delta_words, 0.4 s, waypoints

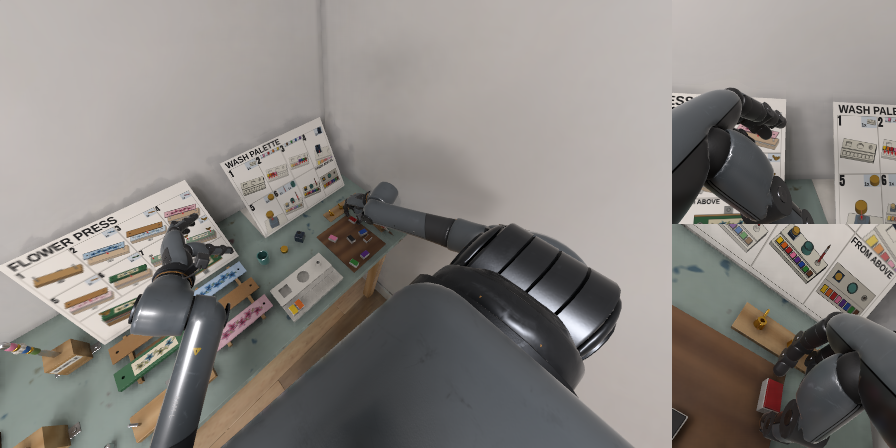R 70 707 577, -1 100 1, -60 -1 80, 22, tips 17 20 124, 26 73 125, 6 44 75, -13 40 67. L -305 462 319, 24 65 72, 79 30 -53, 96, tips 17 13 122, 29 -106 123, 6 -107 125, -18 -107 121. Base. Camera 1534, 0 79 61, 100 0 0

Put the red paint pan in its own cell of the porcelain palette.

R down 5 near 1 tipaway 0 close 4t500505500i499495500m500500499r500500500 L right 0 B500500500
